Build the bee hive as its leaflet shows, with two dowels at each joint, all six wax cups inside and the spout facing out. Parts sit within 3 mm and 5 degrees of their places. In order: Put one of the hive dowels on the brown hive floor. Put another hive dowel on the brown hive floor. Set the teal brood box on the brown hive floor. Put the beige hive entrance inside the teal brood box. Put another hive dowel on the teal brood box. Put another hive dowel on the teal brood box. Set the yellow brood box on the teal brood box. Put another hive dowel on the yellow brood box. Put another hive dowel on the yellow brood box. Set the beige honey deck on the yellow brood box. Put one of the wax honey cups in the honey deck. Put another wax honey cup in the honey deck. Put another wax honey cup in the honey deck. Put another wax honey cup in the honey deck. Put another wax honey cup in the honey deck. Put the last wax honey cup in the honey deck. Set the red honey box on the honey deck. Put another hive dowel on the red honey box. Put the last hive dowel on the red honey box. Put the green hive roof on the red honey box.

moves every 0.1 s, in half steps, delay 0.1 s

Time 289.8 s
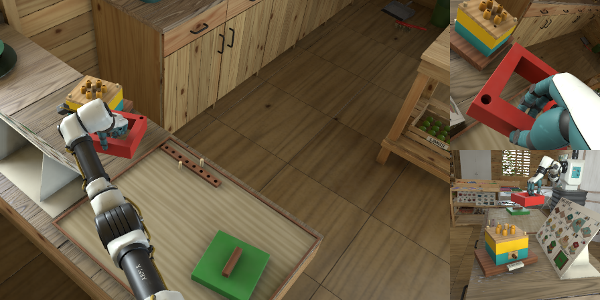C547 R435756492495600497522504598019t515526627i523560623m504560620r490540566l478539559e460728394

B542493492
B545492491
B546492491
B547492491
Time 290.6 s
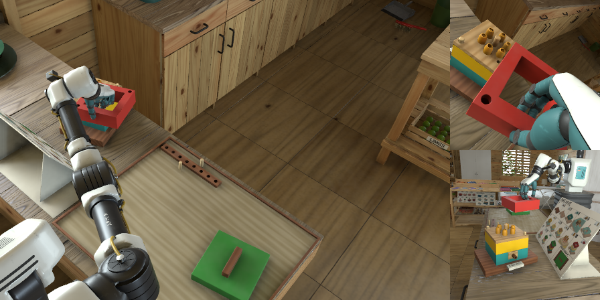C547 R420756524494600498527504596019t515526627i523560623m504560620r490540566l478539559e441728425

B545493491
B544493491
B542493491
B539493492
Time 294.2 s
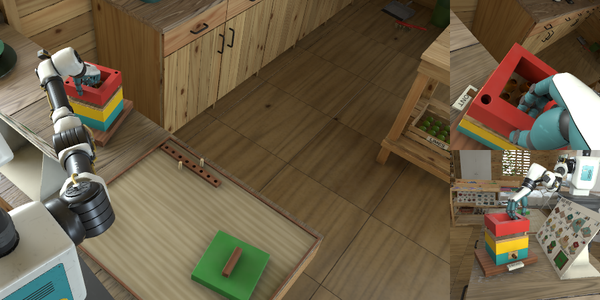C547 R401770566492600502532501595019t515526627i523560623m504560620r490540566l478539559e418737464

hold
R500492494
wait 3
R502494496
R500498497503500500500
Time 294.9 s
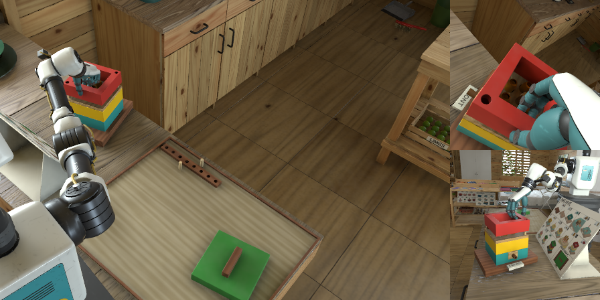C547 R401770565492600502532501595019t515526627i523560623m504560620r490540566l478539559e418737464

R500504497
R499510496
R500510494
R500508494
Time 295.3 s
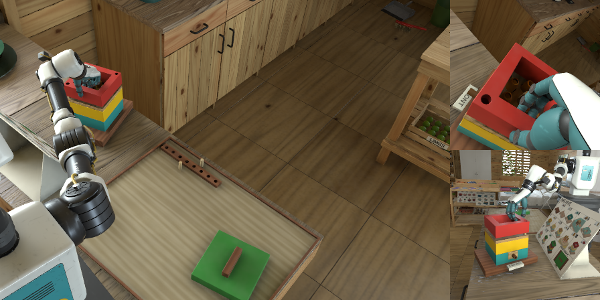C547 R401772566492600502532500595019t515526627i523560623m504560620r490540566l478539559e418737464

R500502494
hold
hold
hold
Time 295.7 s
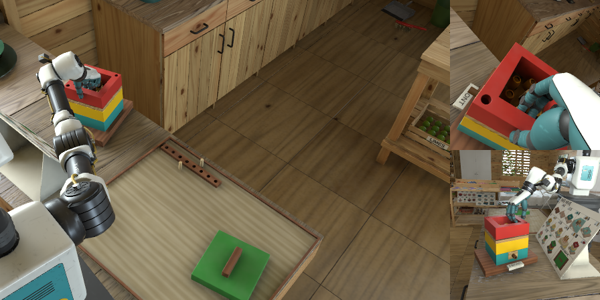C547 R401774566492600503532500595019t515526627i523560623m504560620r490540566l478539559e418738464

R500496497
R500498497
R499498496
R500498494
R500498494
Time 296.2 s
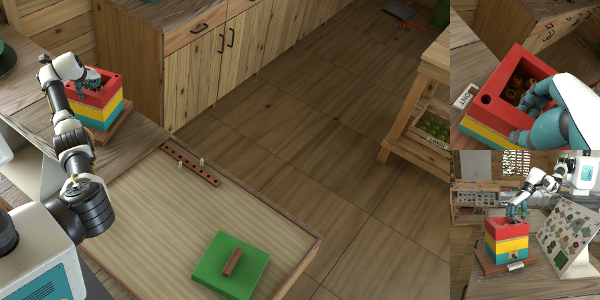C547 R401774566492600502532500595019t515526627i523560623m504560620r490540566l478539559e418738464

hold
hold
Rt499505499i499493498m500494497
R500492494t500499500i500499500m500499500
Rt500498500i500502500m500502500
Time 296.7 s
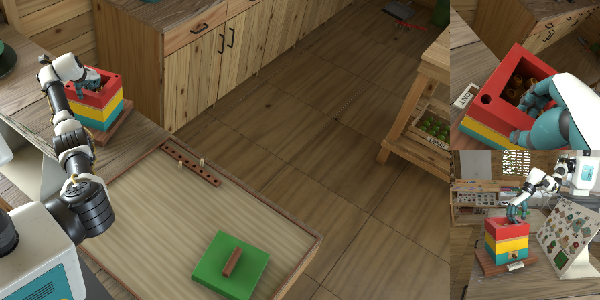C547 R400775566492600503532500595020t515525627i523560623m504560620r490540566l478539559e418738464

R500492494t500498499i500505500m500504500
R500486494t500489498i500513501m500513502
R500480494t500490497i501514502m501515504
R500466494t500496498i501508502m502510504
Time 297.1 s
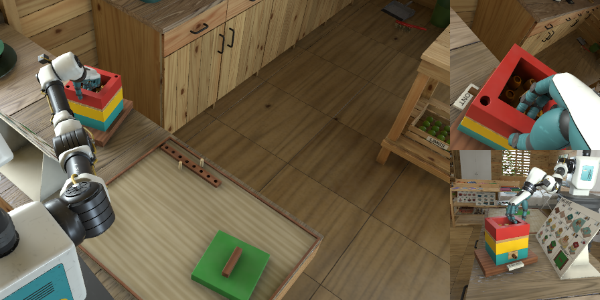C547 R400774566492600503532500595030t515520626i523566623m504565621r490540566l478539559e418738464

R500452494t500502499i500501501m502501502
R499436496t500504500i500499500m501498501
R499432496t500503500
R499454496m500500501
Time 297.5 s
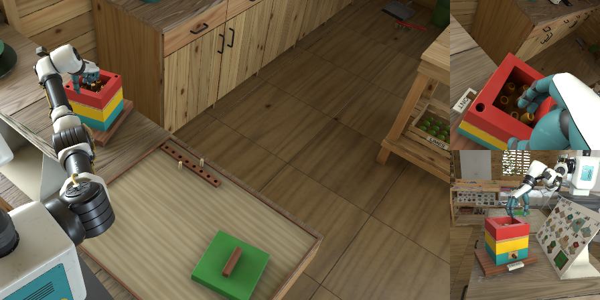C547 R400765566492600503532500595042t515517624i524574625m506574625r490540566l478539559e418735464

R499480496t500501500
Rm500501500
hold
hold
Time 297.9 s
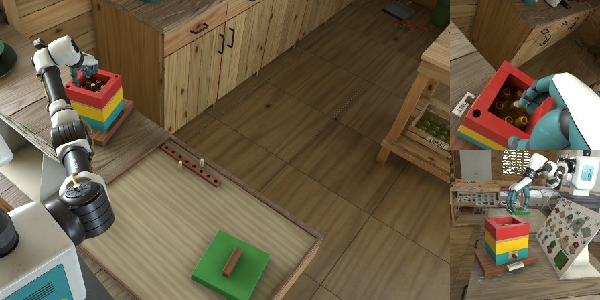C547 R400760566492600503532500595040t515519624i524574625m506574625r490540566l478539559e417732465

B497500495
B488502482
B476504465
B466505450
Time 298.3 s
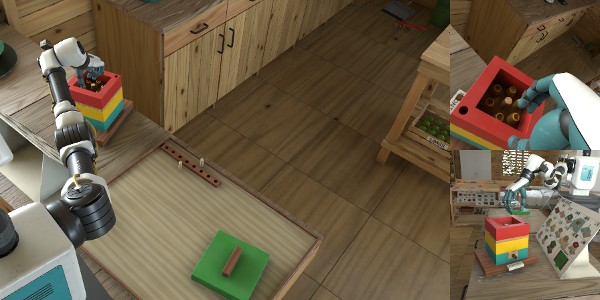C547 R408761564493600503536500593040t515519624i524574625m506575625r490540566l478539559e421733463

B460506441
B461506442
B466505450
B475503463
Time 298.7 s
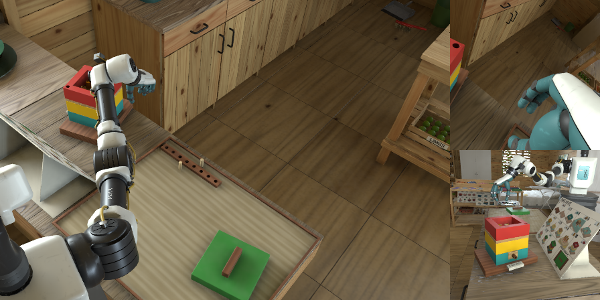C547 R455759545492600505551499586040t515519624i524574625m506575625r490540566l478539559e447734447

B488502480
hold
hold
hold
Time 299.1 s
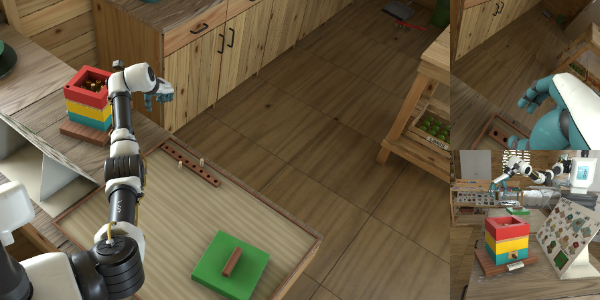C547 R465760540493600505555500583040t515519624i524574625m506575625r490540566l478539559e456731439

hold
hold
R503490488
hold
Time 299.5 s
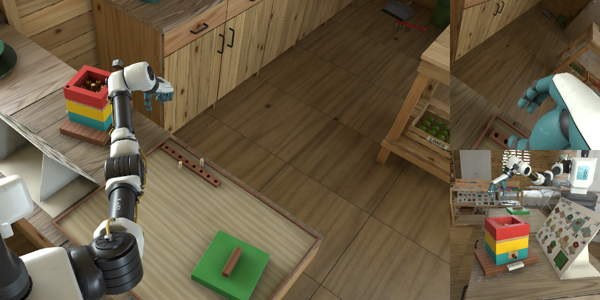C547 R466759540493600505555500583040t515519624i524574625m506575625r490540566l478539559e456733439

hold
hold
hold
R525494476500494500500t500505500i500496500m500495500
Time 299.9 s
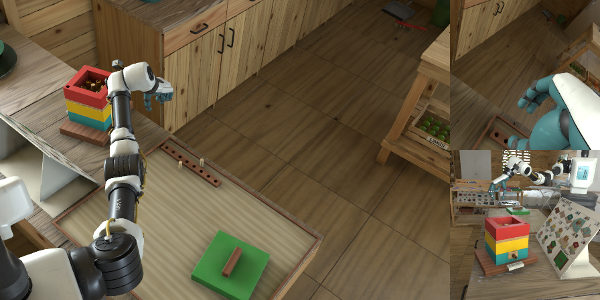C547 R466760540493600505555500583040t515519624i524574625m506575625r490540566l478539559e456732439

R551494454498488499500
R571508441498482496500
R572526440498478496500t499500500i500501500m501500500
R561556446496476495500t500508499i500497500m500497499r500500499
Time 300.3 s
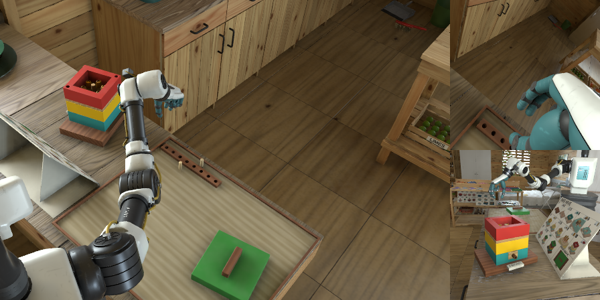C547 R476761532494600504547499588032t515523624i524570625m506570625r490540566l478539559e466743435

R543580459496474495500t500502500i500498500m500499500r499500500
R530596469498474496500t501509498i499496500m500495499r500500499l500501499
R525598476498476496500t500498501i500501501m500501501r500501500l500500501
R524598477498480496500t500506499i500498500m500497500r500500499l501500500
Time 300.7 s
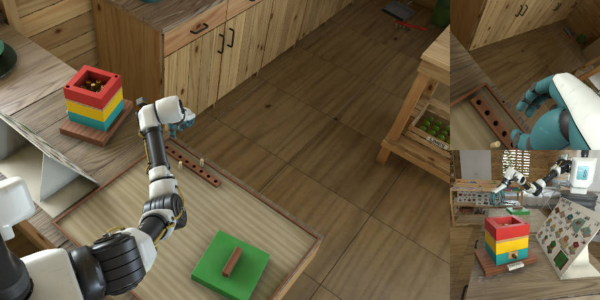C547 R485779524497600501530500595023t516529623i523567625m506567624r490540566l478539559e483755425

R522592476499484497500t499496501i500501500m500502501r500500501l501500501
R515576481499488497500m500501500
R508552488i500501500
R499528494
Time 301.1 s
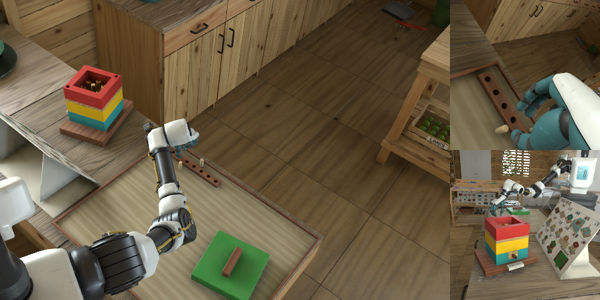C547 R490797521500600499520501598027t515527624i523568625m506568625r490540566l479539560e490761418

hold
hold
R499494497
hold
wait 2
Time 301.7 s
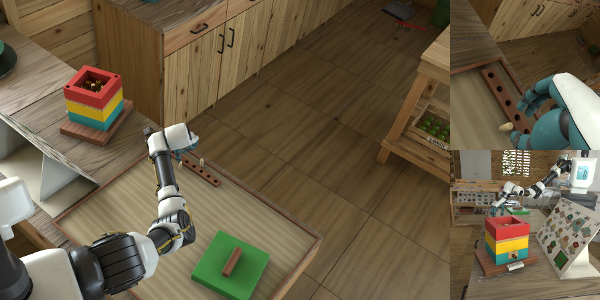C547 R490800520500600499520501598028t515526624i523568625m506568625r490540567l479539560e490763417

R501496498
hold
hold
hold
R498514496
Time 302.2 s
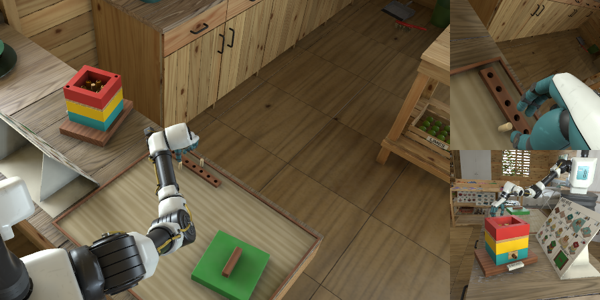C547 R490800521500600499520501598028t515526624i523568625m506568625r490540567l479539560e490762417

R497534498
R497544498
R498538499
R499528497
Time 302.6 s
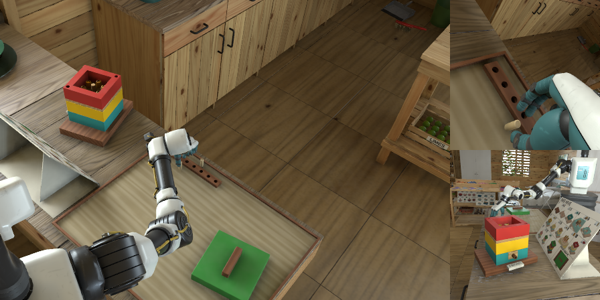C547 R490807521500600499520501598028t515526624i523568625m506568625r490540567l479539560e488764417

R499518497
R499508497
hold
hold
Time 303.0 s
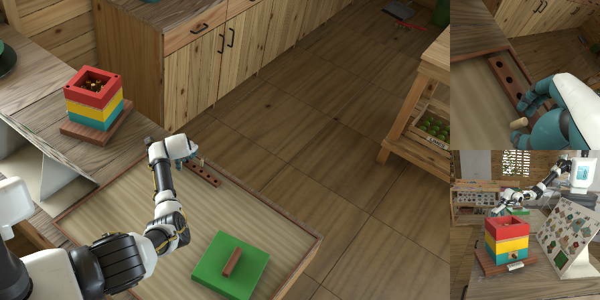C547 R490811521500600499520501598028t515526624i523568625m506568625r490540567l479539560e486764417

hold
Rt500505500i500496500m500495500
hold
Rt500505500i500496500m500495500
Rt500504500i500496500m500495500
Rt500504500i500496500m500495500
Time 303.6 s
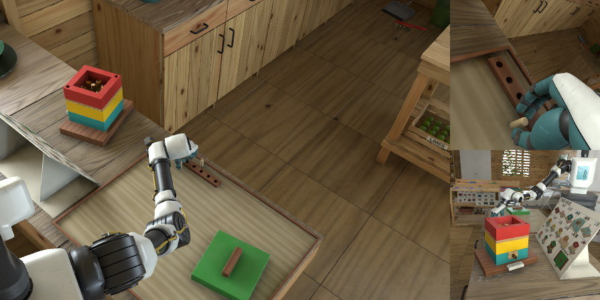C547 R490811521500600499520501598019t515530624i523564625m506564625r490540567l479539560e486764417

Rt500504500i500496500m500495500
Rt500504500i500496500m500495500
Rt500504500i500496500m500495500
Rt500504500i500495500m500495500
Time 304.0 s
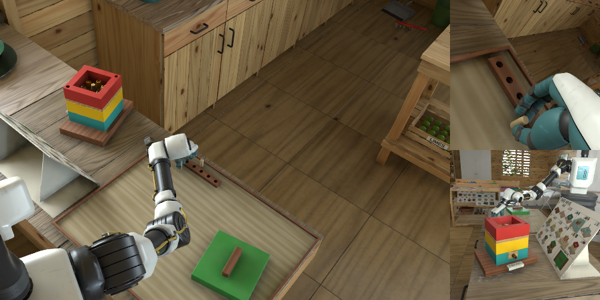C547 R490811521500600499520501598009t515535624i523560625m506558625r490540567l479539560e486764417

Rt500499500i500495500m500500499
R498492496i500495500
R498488496t500505499i500499500m500497499r500500499
R500478496t501511497i499499499m500495499r500500498l500500499
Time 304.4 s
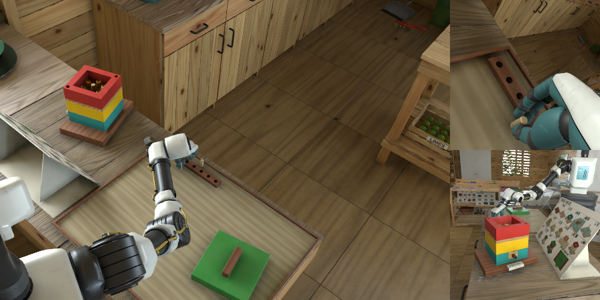C547 R490811521500600499520501598007t515534625i524555626m506556625r490540567l479539560e486764416

R500468496t501512497m500494499r500500497l500500497
R500448496501498498500i499497499r500500497
R498424496i499496498m499494497r500500497l501500497
R493404496500494500500t500508497m499493497r500500497
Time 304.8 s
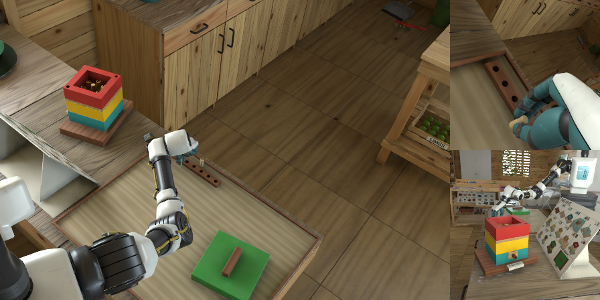C547 R490805521500600500519500598004t516537625i523556626m507556626r490540564l479539557e488764416

R488390492499488502500t500509497r500500497l501501498
R488382490500484500500r500500497l500500498
R488378490500480500500t500511497r500500497l500500498
R483382489500480500500t500512497i499496499m500493497l500500498
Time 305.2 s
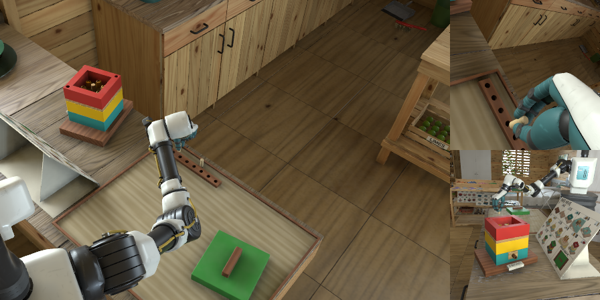C547 R488784520500600500512500599003t516537624i523555625m506555626r490540560l479540555e493758419

R478386483499480502500t500512496i499495499m500493496r500501498l500501498
R465402477500482500500t500509497i500497499m500494497
R451434473500486500500i500496499l500501499
R454464475500492500500t500510497m499493497r499501499l500501499
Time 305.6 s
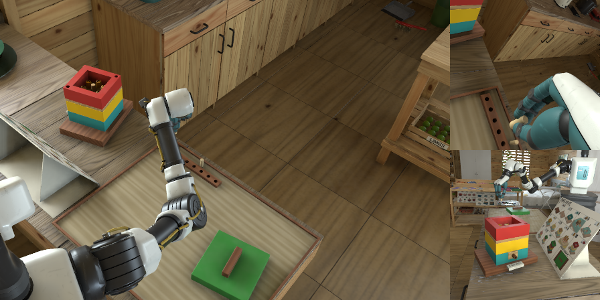C547 R484761517500600500498500600003t516537625i523555625m507555626r491541558l479540552e496751423

R474484485t499511496
Rt499512496i499496498m499492496r499501499l500501499
R501496498499500502500r500501499
Rt500510497i498495498m500494497
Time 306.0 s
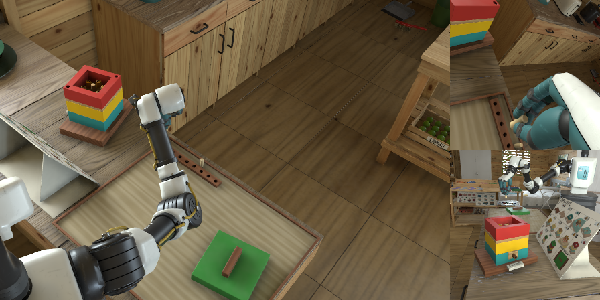C547 R477757514501600500495500600002t515538624i524556626m506553625r490542557l478541551e493752424

hold
R498496496
B505501503
B514503509
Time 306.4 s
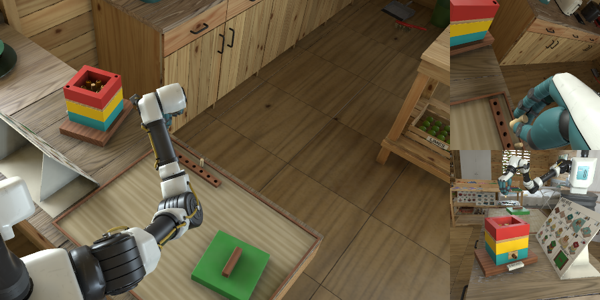C547 R478757514500600500495500600002t515538624i524556625m506553625r490542556l478542551e493752424

B524505514
B532506519
B538508523
B540509524
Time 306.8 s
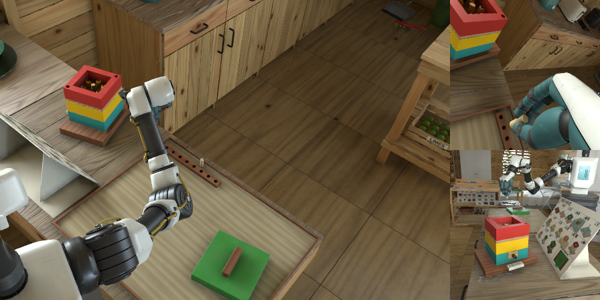C547 R465757522500600500491500600002t515538624i524556625m506553625r490542556l478542551e483752434

B539508523
B536507522
B530506518
B521504513
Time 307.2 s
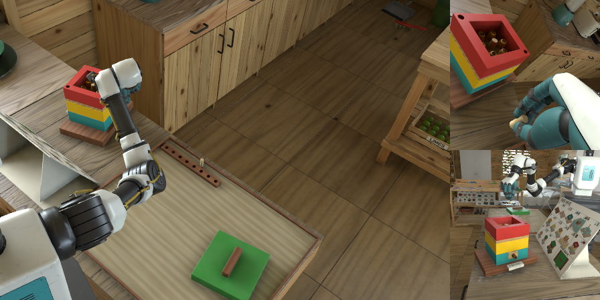C547 R439757539500600500483500599002t515538624i524556625m506553625r490542556l478542551e465752451

B512502507
B506501504
Rt499510497r500501500 B509501505
B518501511
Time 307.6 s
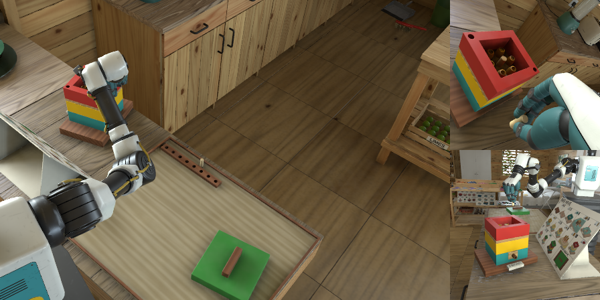C547 R430757544500600500481500598002t515538624i524556625m506553625r490542556l478542551e459751457

B528502516
B535503520
B539503522
Ri499494498 B540503523
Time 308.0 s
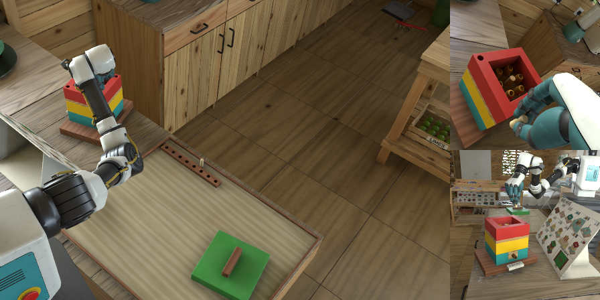C547 R415757553500600500476500597002t515538624i524556625m506553625r490543556l478542551e445752468

Rt498510497 B537503521
Rm500493496 B531502518
B524501514
B515501509
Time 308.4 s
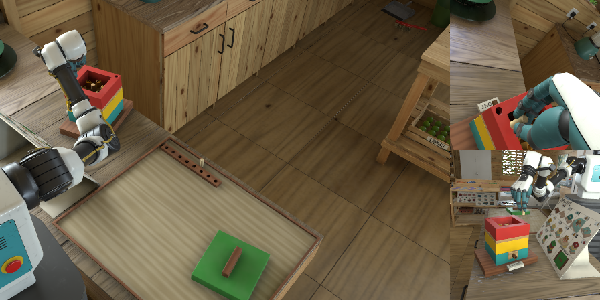C547 R391757567500600500470500595002t515538625i524555625m506553625r490543556l478542551e429752483

hold
hold
hold
hold
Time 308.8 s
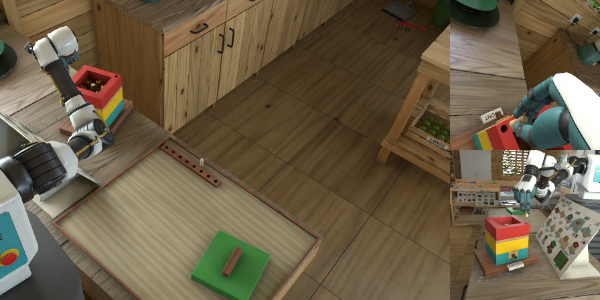C547 R386757569500600500469500595002t515537625i524555625m506553625r490543556l478542551e426752486

hold
hold
hold
hold
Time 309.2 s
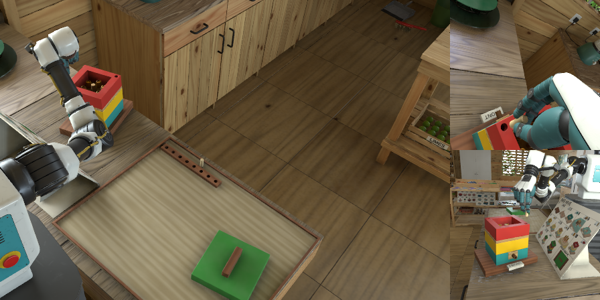C547 R386757569500600500469500595002t515537625i524555625m506553625r490543556l478542551e425752486

hold
R503512497
R504528499
R501530499
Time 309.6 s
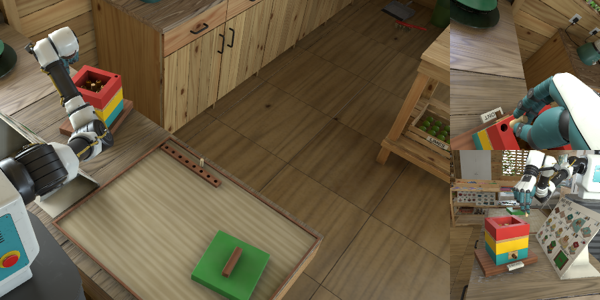C547 R386758569500600500469500595002t515537625i524555625m506553625r490543556l478542551e425752486

R500520497
R499510496
hold
hold
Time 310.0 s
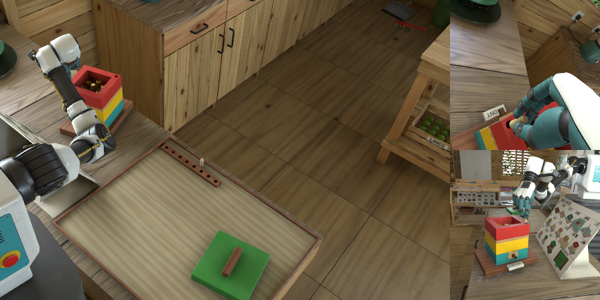C547 R387764569500600500469500595002t515537625i524555625m506553625r490543556l478542551e427754484

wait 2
R499496499
R499498499t500511496
R497502497
R497506497
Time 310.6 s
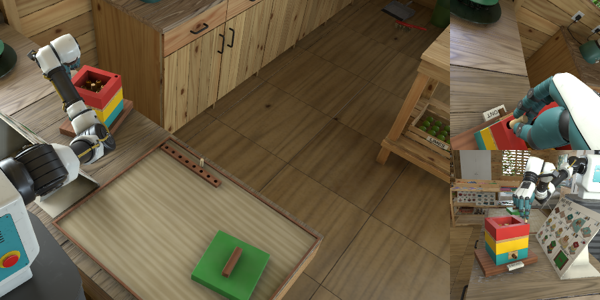C547 R387764570500600500469500595002t515537625i524555625m506553625r490543556l478542551e426754484

R497508497
R499508496
R500508494
R500506494
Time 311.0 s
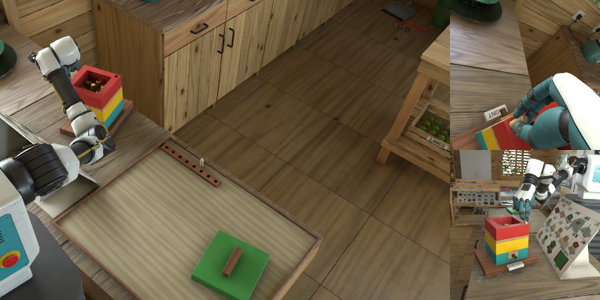C547 R386766570500600500469500595002t515538624i524555625m506553625r490543556l478542551e426755484

R502502496
hold
hold
R499496496
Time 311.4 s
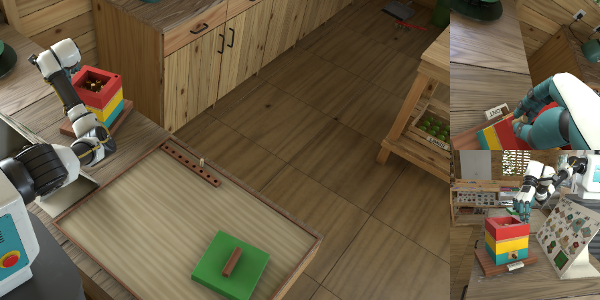C547 R386768569500600500469500595002t515538624i524555625m506553625r490543556l478542551e427756483

hold
hold
hold
R499498496
